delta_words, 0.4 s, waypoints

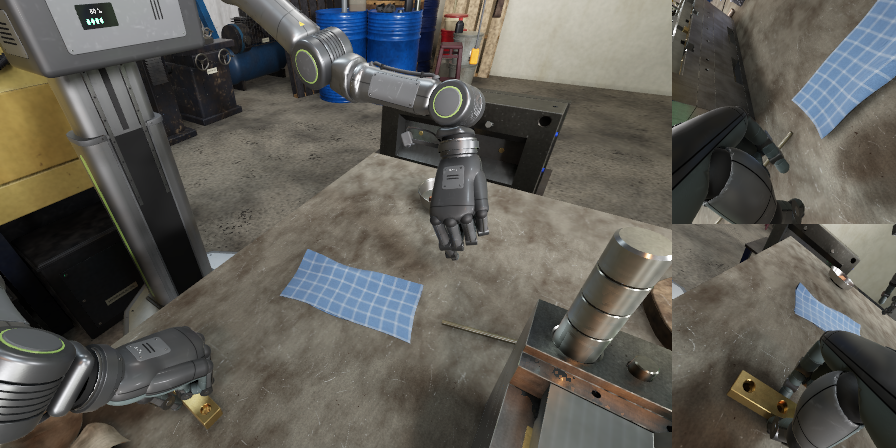R -236 497 256, 0 100 1, 62 -1 79, 9, tips 17 37 147, 18 75 149, 8 52 76, -11 49 69, -25 48 62. L 216 416 488, 35 94 3, 39 -17 90, 19, tips 18 -30 148, 18 -82 149, 7 -51 88, -12 -48 79, -26 -46 71. Camera 515, -1 60 80, 100 2 0

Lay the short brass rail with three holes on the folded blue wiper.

R right 1 up 6 away 1 close 9t506541481i508461481m500501499r499502498l500502499 L right 0 open 1t500500500i500500500m500500500r500500499l500500500
